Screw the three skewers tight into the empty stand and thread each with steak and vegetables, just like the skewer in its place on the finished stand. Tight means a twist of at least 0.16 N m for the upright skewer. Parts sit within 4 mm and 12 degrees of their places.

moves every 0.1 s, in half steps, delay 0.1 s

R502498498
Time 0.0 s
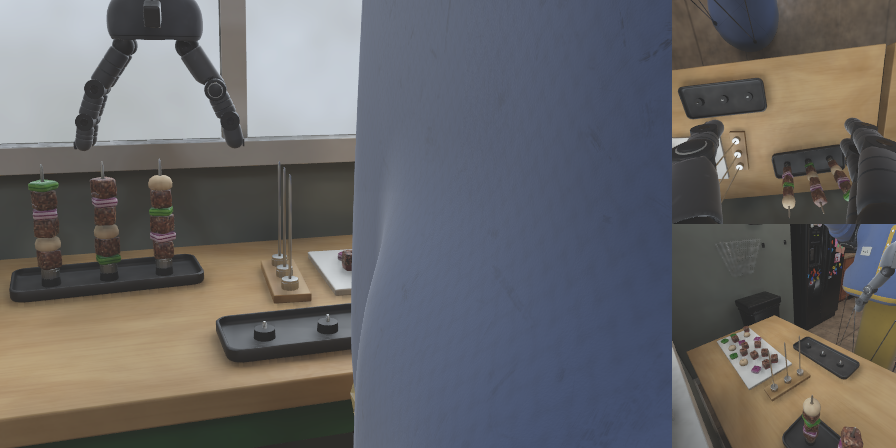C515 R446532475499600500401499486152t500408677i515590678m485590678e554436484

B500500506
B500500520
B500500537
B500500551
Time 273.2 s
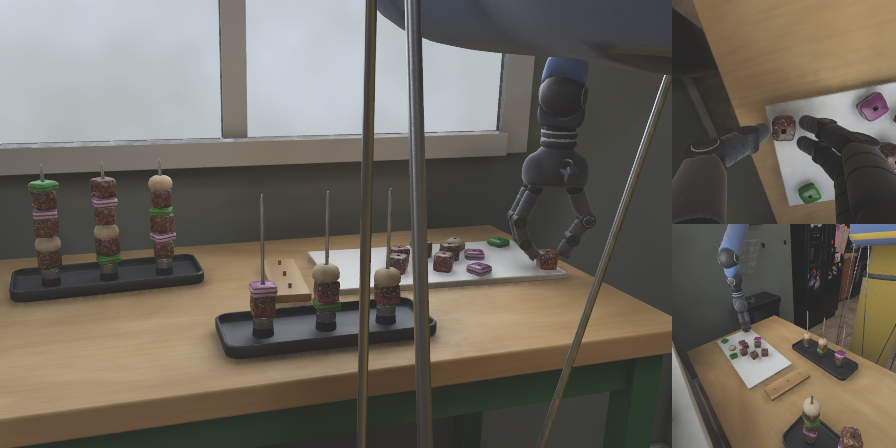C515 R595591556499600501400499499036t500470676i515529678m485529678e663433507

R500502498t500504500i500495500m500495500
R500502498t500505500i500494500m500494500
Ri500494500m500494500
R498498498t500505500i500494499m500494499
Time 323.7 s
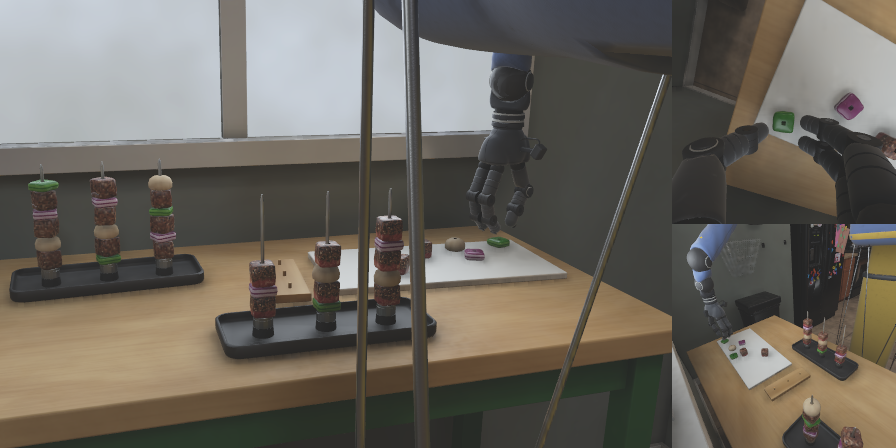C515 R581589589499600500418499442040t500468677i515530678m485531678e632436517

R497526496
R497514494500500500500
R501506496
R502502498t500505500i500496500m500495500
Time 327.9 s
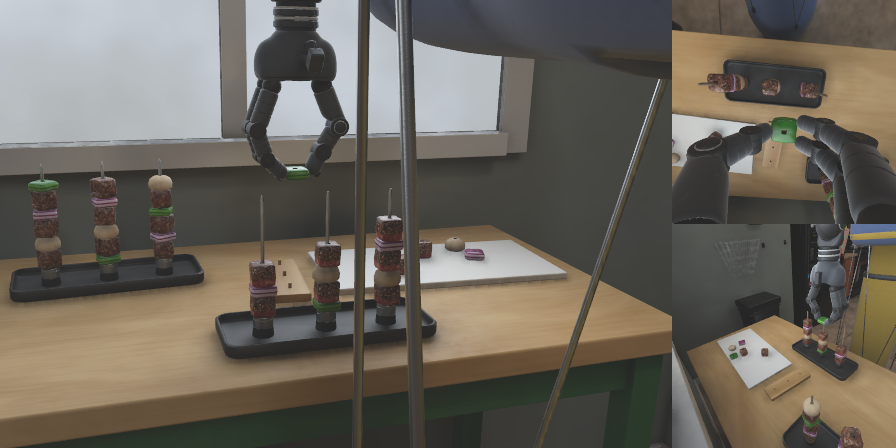C515 R483544493499600500405499468029t500474676i515526678m485525678e578419519

R467498464
R479498477500502500500e471494497
R487498484e477480494
R490496490e481478497
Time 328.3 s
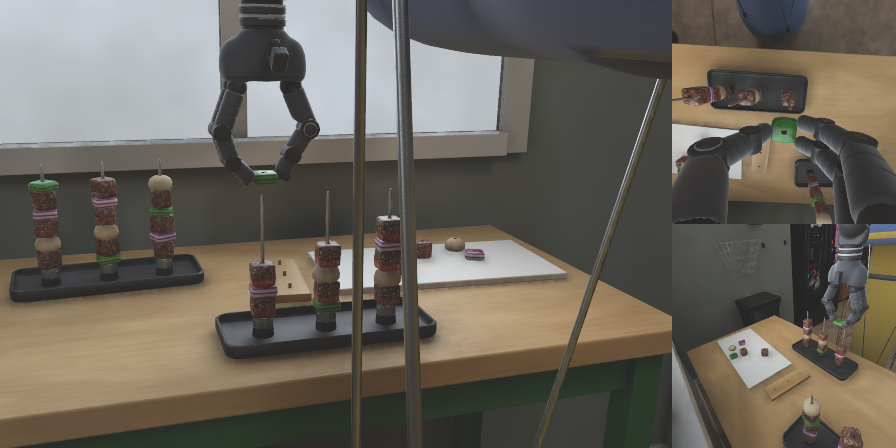C515 R477544487500600501405500470029t500474676i515526678m485525678e571418517

R492498491e487482498
Re496490501
R497494496
hold
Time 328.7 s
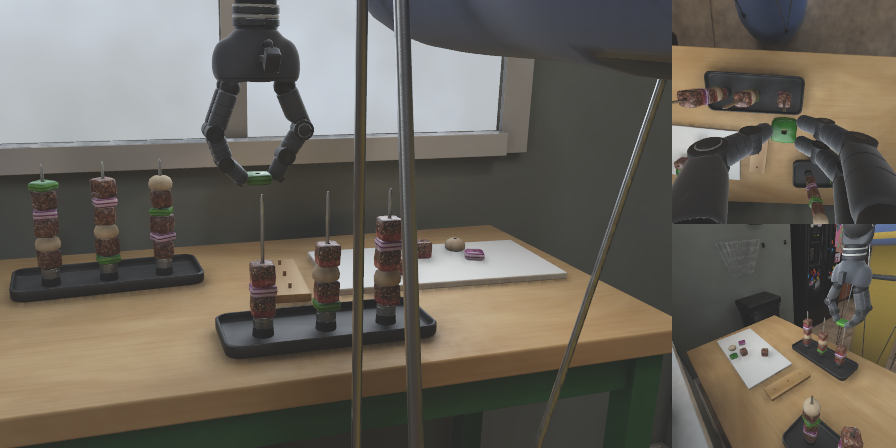C515 R475544486499600501405500470029t500474676i515526678m485525678e569415517

hold
hold
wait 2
R499498496
R501500496
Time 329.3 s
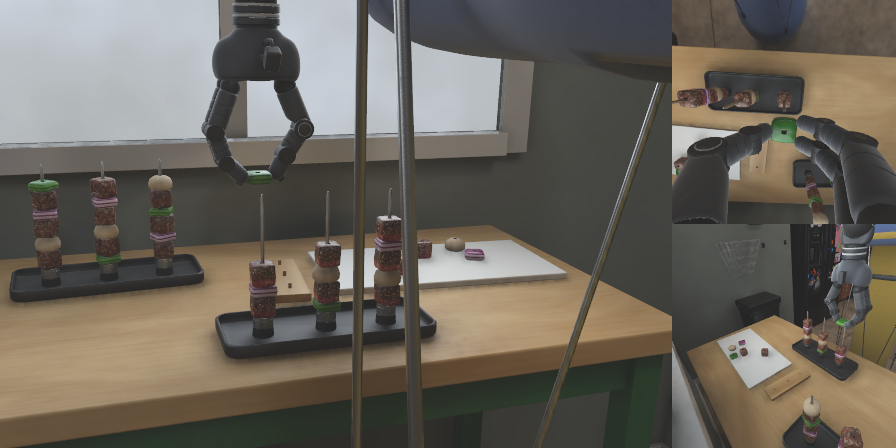C515 R475544486499600500405499470029t500474676i515526678m485525678e569415517

hold
hold
hold
R502500487
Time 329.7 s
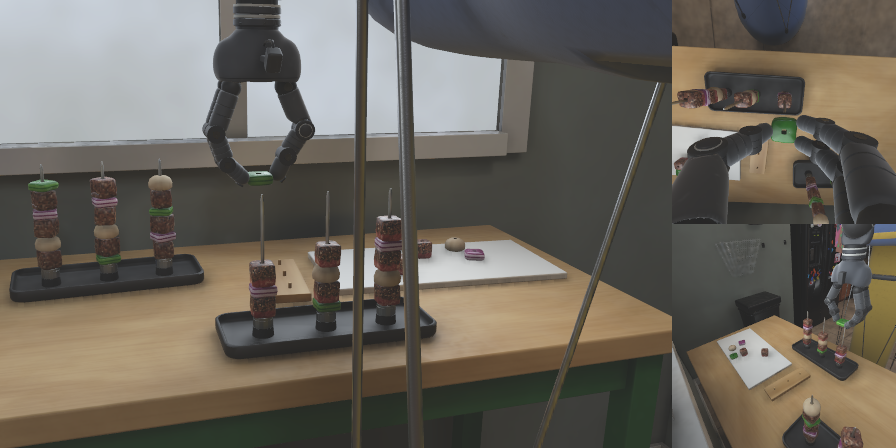C515 R476544485499600500405499470029t500474676i515526678m485525678e569415517

R505502481
R506502477
R506502478
R503506483
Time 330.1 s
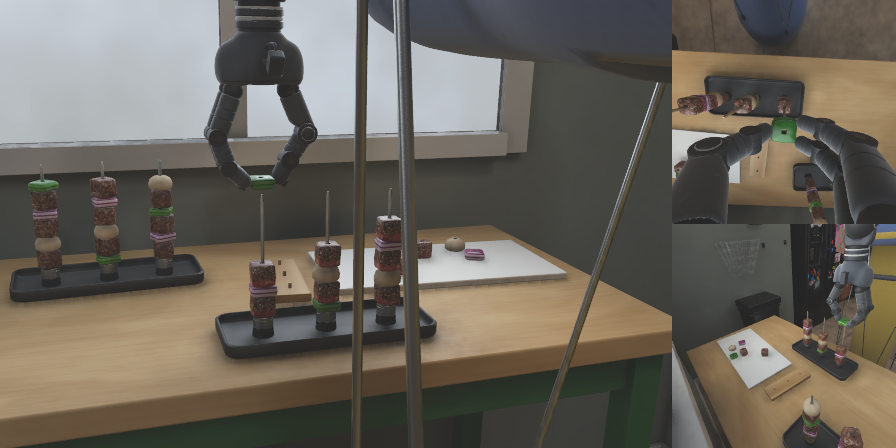C515 R477545481499600500405499470029t500474676i515526678m485525678e569416517

R500508490
R499510494
R499512496
R500520498
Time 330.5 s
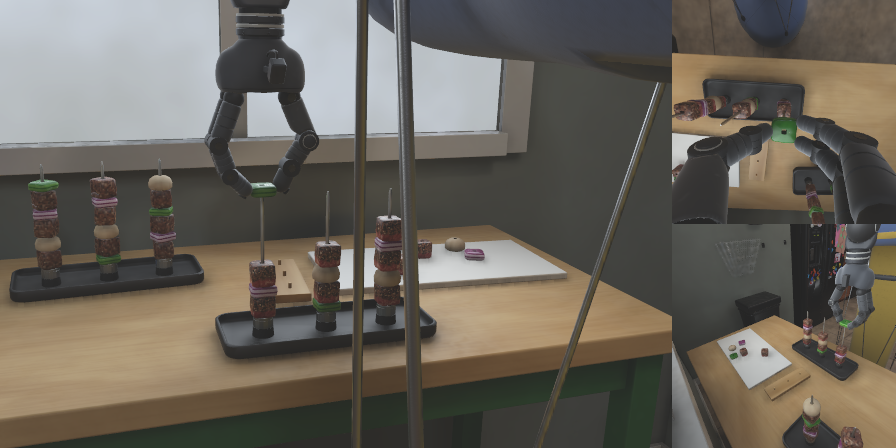C515 R477548480499600500405499470029t500474676i515526678m485525678e569418517

R502530498
R500550498e495534497
R498566498e493544495
R498570498e495550495
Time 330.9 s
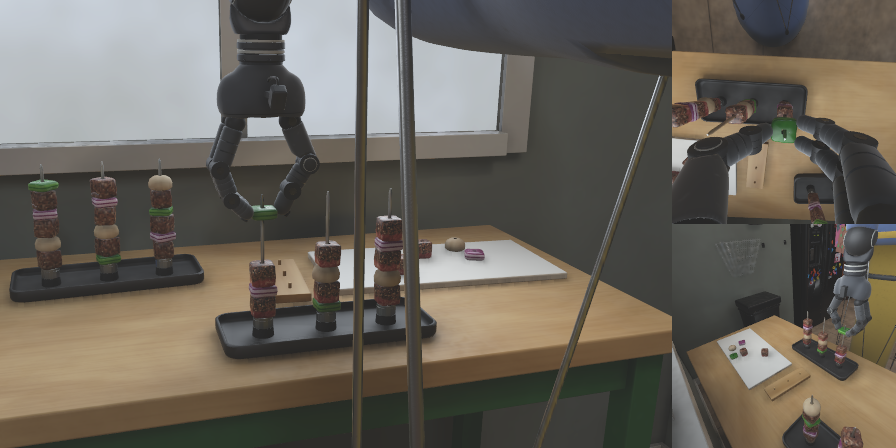C515 R477558481500600500405500470029t500474676i515526678m485525678e567425516

R500566498t500505499i500495499m500495499e495546495
R500544498t500502500i500498500m500498500
R499524496t500499500i500501500m500501500
R499510496t500498500i500502500m500502500
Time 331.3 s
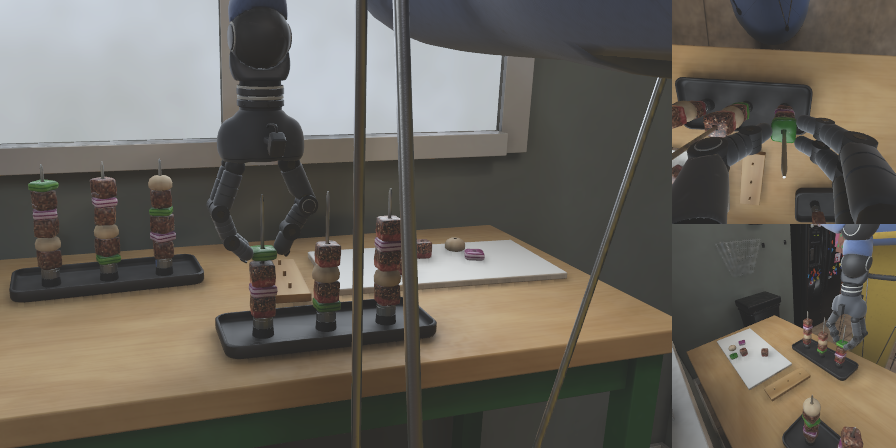C515 R477569481500600500405500470031t500473677i515526678m485526678e566432515

R499502496t500497500i500504500m500504500
R499498496t500496500i500505500m500505500
Rt500496500
hold
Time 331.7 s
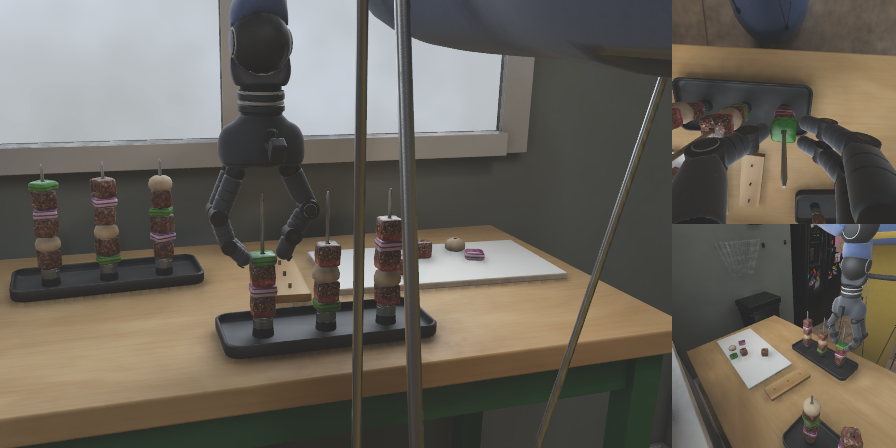C515 R477570481499600500405499470039t500468677i515531678m485531678e566433515

R498496500
R495484507t500499500m500501500
R492468520
R491448538
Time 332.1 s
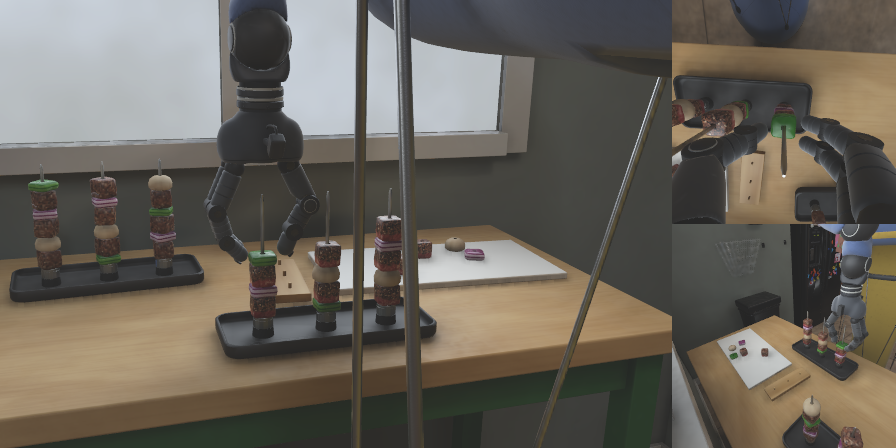C515 R476567483499600500405499470042t500467677i515532678m485532678e567430515

R498438555500502500500
R531460569500504500500e550464515
R569494577500508500500e579486518
R588512579500508500500e593500517
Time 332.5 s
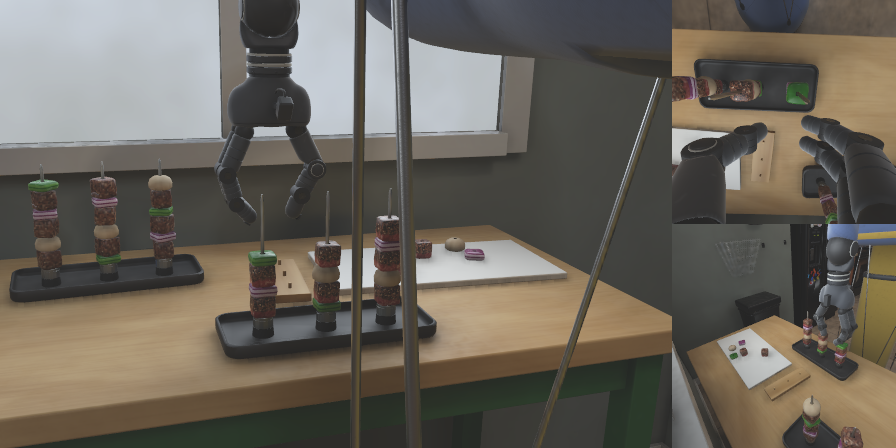C515 R483559498499600500404499473042t500467677i515532678m485532678e578423519

R592520576500508500500e592504513
R590522577500508500500e589504510
R588520577500510500500t500501500m500499500e587508506
R587520575502510500500e582508503
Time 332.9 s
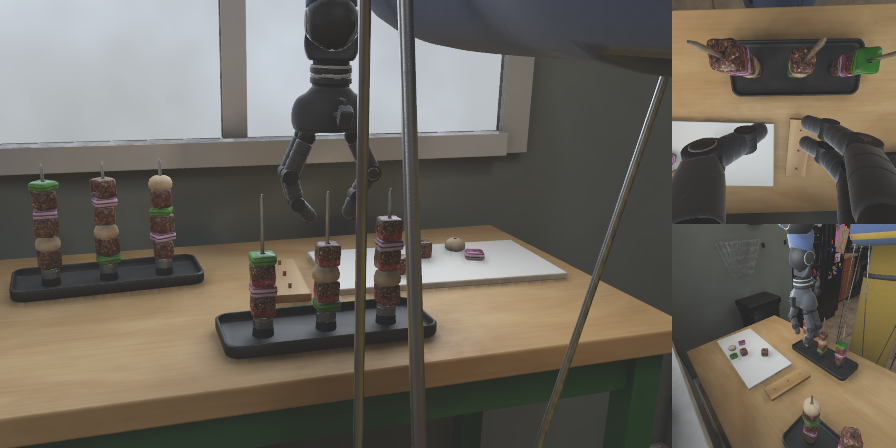C515 R503564516499600500402499480042t500467677i515532678m485532678e598424521

R589520573502508500500e575508500
R591516572500508500500e575508498
R591512574500508500500i500499500e575504496
R589514575502508500500e568504493
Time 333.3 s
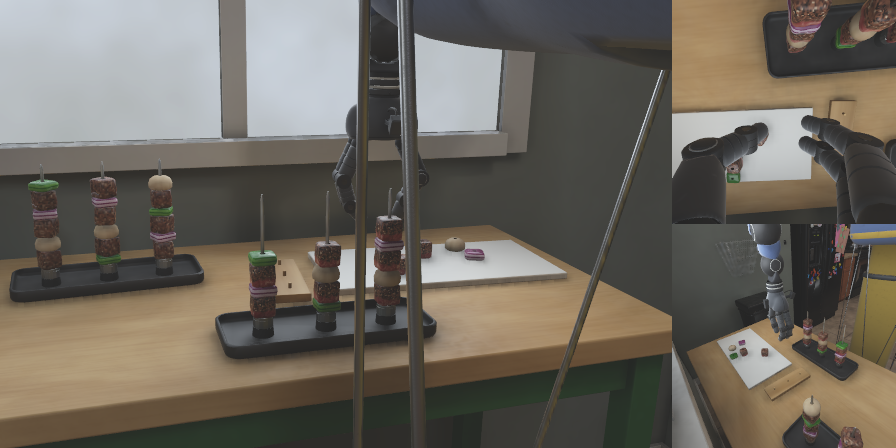C515 R524569532499600500401499486041t500468677i515532678m485531678e615424520

R588514577502510500500e564506492
R588516577502510500500e555508492
R589518575502508500500t500501500i500499500m500499500e550510493
R589516575500508500500e547510491
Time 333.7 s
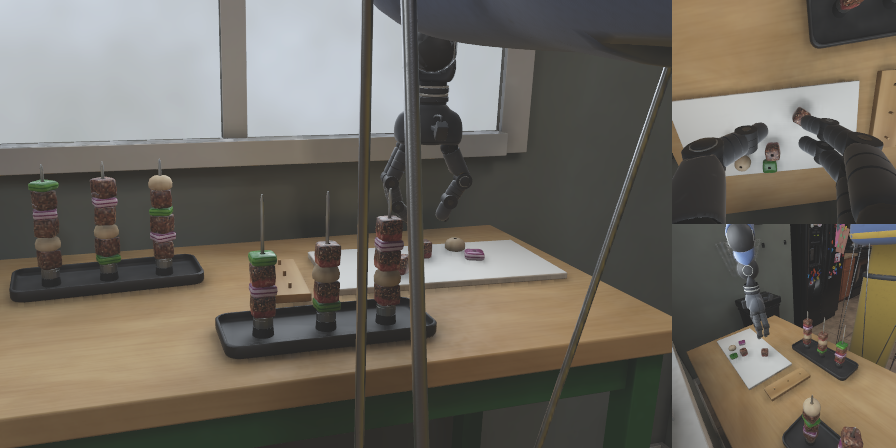C515 R543573550499600500400499492041t500468677i515531678m485531678e628425519

R591516572500508500500e541512492
R584518568502508500500e533512492
R572522560502508500500
R546528540
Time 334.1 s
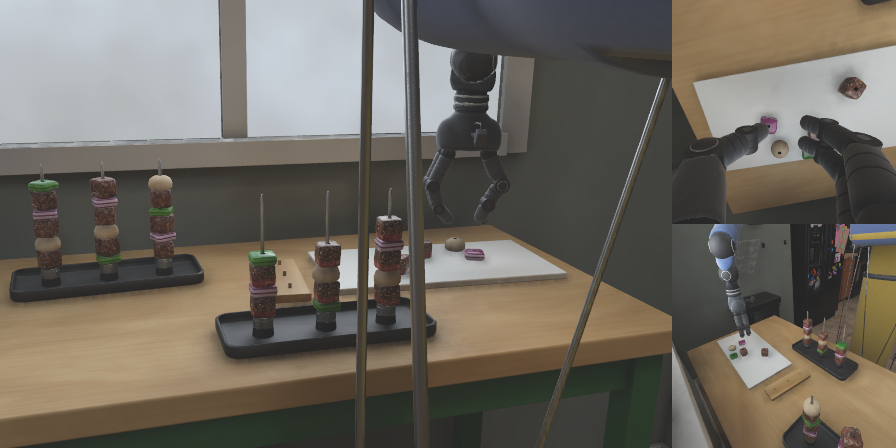C515 R562578565499600500400499498039t500468677i515530678m485530678e637427517

R524534518502502500500
R507526503
R500516498
R499510496
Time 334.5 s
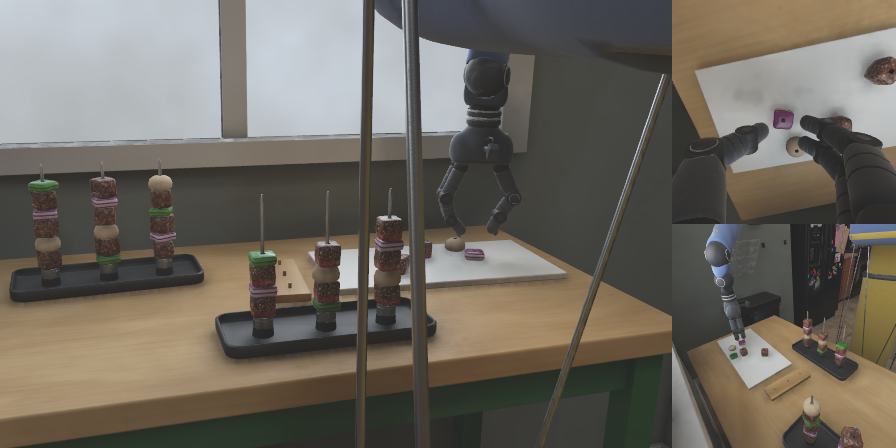C515 R565584568499600500400499499039t500468677i515530678m485530678e636431516

R499504496
R500500498
hold
hold
hold
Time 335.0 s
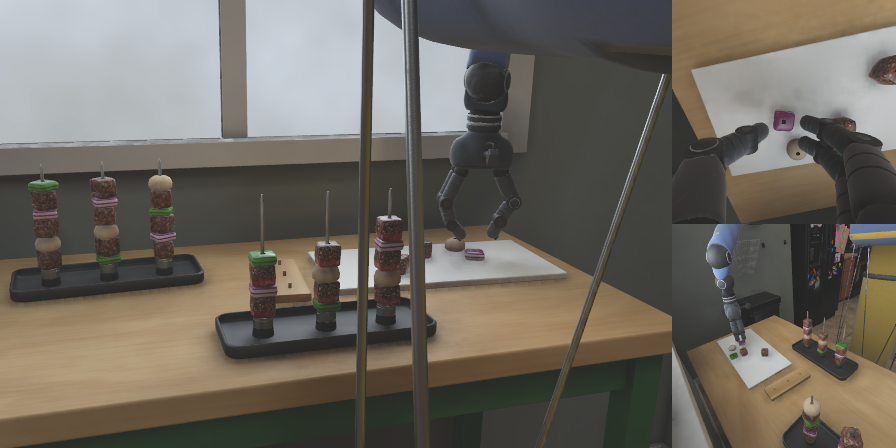C515 R565586568499600500400499499039t500468677i515530678m485530678e636432516

hold
hold
R498494498
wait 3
R499508496500506500500
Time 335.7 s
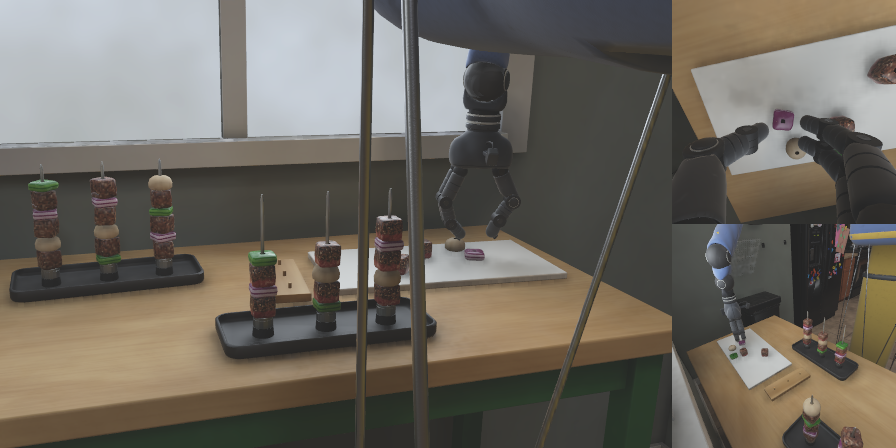C515 R565585568499600501400499499039t500468677i515530678m485530678e636432516

R499520496500510500500
R497530496500508500500
R498532498e476526502
R500526498
